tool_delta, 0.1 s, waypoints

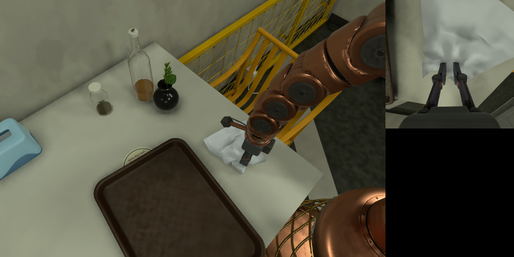R 190 701 319, -3 100 -5, 50 6 87, 15. Camera 718, 3 86 52, 100 -4 0

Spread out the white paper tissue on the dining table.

R501500503501501498500
